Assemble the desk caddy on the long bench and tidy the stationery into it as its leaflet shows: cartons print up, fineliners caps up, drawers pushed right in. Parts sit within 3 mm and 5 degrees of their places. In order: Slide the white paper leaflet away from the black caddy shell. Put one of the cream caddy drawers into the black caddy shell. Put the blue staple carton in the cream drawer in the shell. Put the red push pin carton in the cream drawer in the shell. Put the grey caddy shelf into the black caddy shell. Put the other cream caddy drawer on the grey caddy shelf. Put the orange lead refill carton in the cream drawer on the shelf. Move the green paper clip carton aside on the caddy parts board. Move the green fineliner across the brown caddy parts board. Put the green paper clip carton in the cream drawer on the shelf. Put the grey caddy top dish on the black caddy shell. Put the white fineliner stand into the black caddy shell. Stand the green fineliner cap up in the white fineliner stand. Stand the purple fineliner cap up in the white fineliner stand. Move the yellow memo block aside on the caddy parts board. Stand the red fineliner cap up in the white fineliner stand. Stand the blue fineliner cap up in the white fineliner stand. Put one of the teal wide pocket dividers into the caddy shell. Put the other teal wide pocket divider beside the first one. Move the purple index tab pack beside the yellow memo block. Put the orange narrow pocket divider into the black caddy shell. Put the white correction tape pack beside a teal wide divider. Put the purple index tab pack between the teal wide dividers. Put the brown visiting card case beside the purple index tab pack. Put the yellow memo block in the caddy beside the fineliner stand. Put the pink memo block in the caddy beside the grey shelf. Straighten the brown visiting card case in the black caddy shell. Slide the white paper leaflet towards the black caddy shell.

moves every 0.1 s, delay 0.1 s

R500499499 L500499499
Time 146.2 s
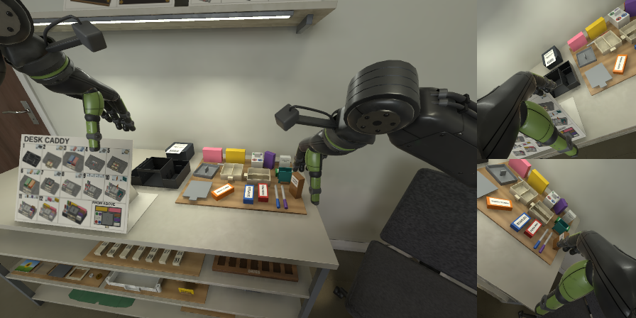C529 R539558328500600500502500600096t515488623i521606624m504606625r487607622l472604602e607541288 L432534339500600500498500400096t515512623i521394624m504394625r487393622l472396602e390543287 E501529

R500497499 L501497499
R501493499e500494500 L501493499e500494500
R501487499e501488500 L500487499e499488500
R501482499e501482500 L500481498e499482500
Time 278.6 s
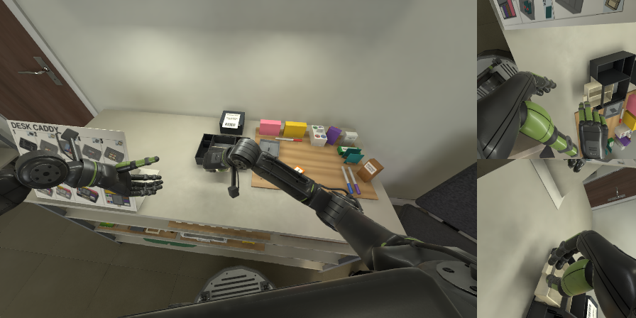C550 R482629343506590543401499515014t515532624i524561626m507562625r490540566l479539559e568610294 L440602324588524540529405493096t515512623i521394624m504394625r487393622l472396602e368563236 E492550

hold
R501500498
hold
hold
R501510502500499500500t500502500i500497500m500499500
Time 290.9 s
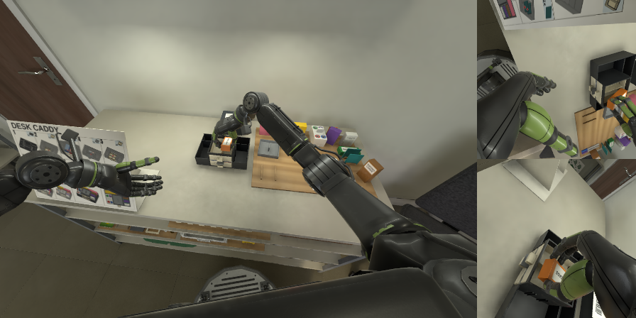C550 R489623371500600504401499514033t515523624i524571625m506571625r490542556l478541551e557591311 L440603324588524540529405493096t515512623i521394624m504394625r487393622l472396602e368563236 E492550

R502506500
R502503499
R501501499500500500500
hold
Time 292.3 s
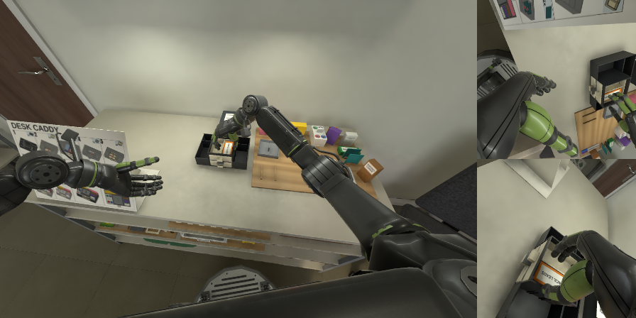C550 R489626371501600504401500514049t515515624i524579625m506579626r490540560l478540554e557591310 L440603324588524540529405493096t515512623i521394624m504394625r487393622l472396602e368563236 E492550

R501496498r500500503l501499504
R501491498r500500502l501499504
R502486498r500500502
R502484498r500500502
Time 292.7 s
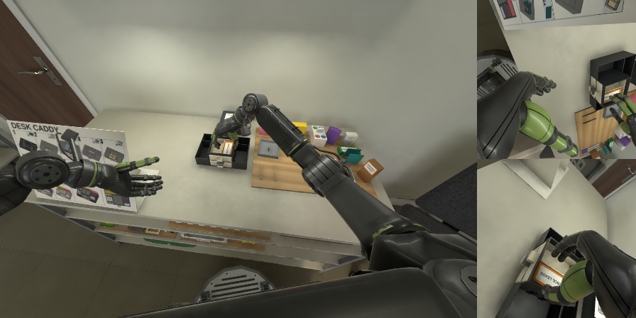C550 R489624371501600504401500514049t515515624i524579625m506579626r490540563l479539558e557591311 L440603324588524540529405493096t515512623i521394624m504394625r487393622l472396602e368563236 E492550

R501488498r500500502l500500501
R501494498r500500502
hold
hold
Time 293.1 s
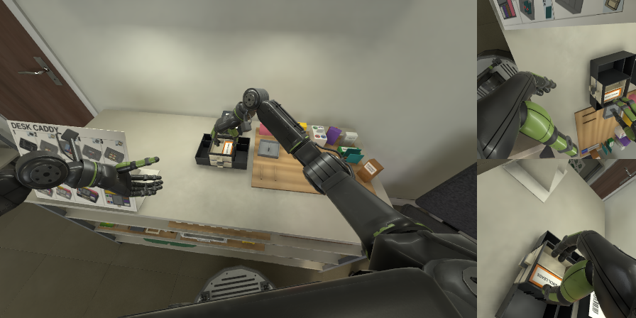C550 R489620370501600504401500514049t515515624i524579625m506579626r490540566l478539559e558590311 L440603324588524540529405493096t515512623i521394624m504394625r487393622l472396602e368563236 E492550

Rt500505500i500495500m500495500
hold
Rt500505500m500495500
Rt500504500i500496500m500495500
Rt500504500i500496500m500495500
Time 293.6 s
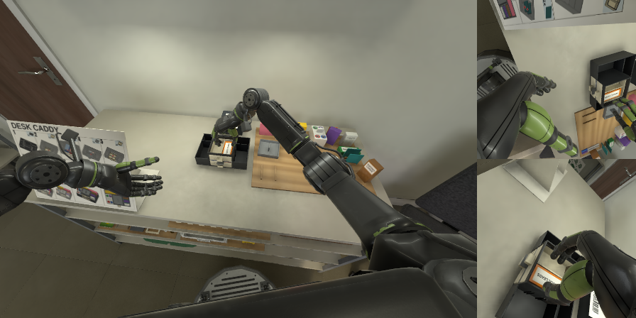C550 R489620370501600504401501514039t515520624i524574625m506573626r490540566l478539559e558590311 L440603324588524540529405493096t515512623i521394624m504394625r487393622l472396602e368563236 E492550

Rt500504500i500496500m500494500
Rt500504500i500496500m500494500
Rt500504500i500496500m500494500
Rt500505500i500496500m500494500
